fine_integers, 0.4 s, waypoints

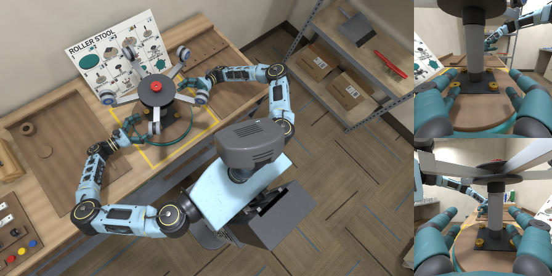R 473 -129 938, -7 98 19, 100 7 0, 85, tips 18 -51 131, 19 51 131, -19 51 131, -19 -51 131. L 486 109 886, -2 -100 -1, -100 2 1, 86, tips 18 51 131, 19 -51 131, -19 -51 131, -19 51 131. Base. Camera 36 217 1861, 22 -29 -93, -63 -77 9
47349,-12918,93824,-10202,-10918,-12321,8539,1824,-5103,13122,1857,5056,13136,-1857,5118,13091,-1857,-5086,13103,48559,10869,88578,12069,-12216,11854,8617,1838,5140,13096,1857,-5097,13075,-1857,-5070,13123,-1857,5076,13119,0,0,0

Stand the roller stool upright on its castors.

50681,-5341,94149,-10289,-10330,-13135,8556,1821,-5108,13122,1857,5076,13134,-1857,5117,13078,-1857,-5097,13103,50818,5365,88776,12064,-12140,12090,8633,1841,5144,13097,1857,-5116,13074,-1857,-5075,13114,-1857,5121,13113,8,7,-6
